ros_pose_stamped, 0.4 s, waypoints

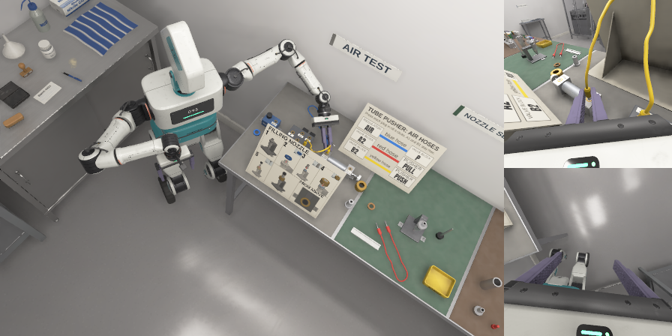R 335 -162 1061, 0 0 -100, 0 -100 0, 128. L 472 582 947, 84 -25 -47, -29 -96 0, 14. Base. Camera 1068 -292 2592, -36 26 -90, 44 89 8
right_pose: {position: {x: 0.3353, y: -0.1617, z: 1.0606}, orientation: {x: -1.000, y: 0.000, z: 0.000, w: 0.001}}
right_gripper: {position: 0.1280}
left_pose: {position: {x: 0.4716, y: 0.5816, z: 0.9465}, orientation: {x: 0.849, y: -0.124, z: 0.508, w: 0.074}}
left_gripper: {position: 0.0143}
base: {forward: 0.0000, left: 0.0000, turn_left: 0.000}

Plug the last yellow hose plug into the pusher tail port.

right_pose: {position: {x: 0.3360, y: -0.1610, z: 1.0606}, orientation: {x: -1.000, y: 0.000, z: 0.000, w: 0.000}}
left_pose: {position: {x: 0.4719, y: 0.5813, z: 0.9275}, orientation: {x: 0.834, y: -0.121, z: 0.532, w: 0.080}}
left_gripper: {position: 0.0000}
base: {forward: -0.0001, left: 0.0000, turn_left: 0.000}
